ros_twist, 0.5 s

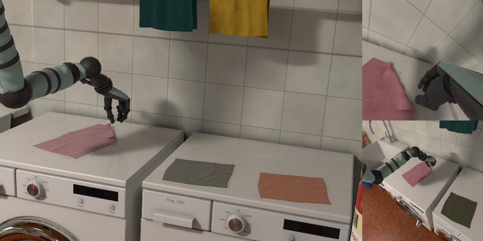R 551 -157 75, 4 -2 -100, 87 -50 5, 16, tips 15 32 125, 22 63 126, 5 62 125, -11 40 67, -27 37 59. Base. Camera -1183 -929 621, 92 28 -28, 30 -95 5

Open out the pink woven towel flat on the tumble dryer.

twist: {linear: {x: -0.002, y: 0.047, z: -0.008}, angular: {x: -0.02, y: -0.01, z: -0.26}}
gripper: {position: 0.017}
thumb: {thumb_x: 0.000, thumb_y: -0.002, thumb_z: 0.000}
index: {index_x: 0.000, index_y: 0.002, index_z: 0.000}
middle: {middle_x: 0.000, middle_y: 0.000, middle_z: 0.000}
ring: {ring_x: 0.000, ring_y: 0.000, ring_z: 0.000}
little: {little_x: 0.000, little_y: 0.000, little_z: 0.000}
cmd_vel: {linear: {x: 0.000, y: 0.000}, angular: {z: 0.000}}
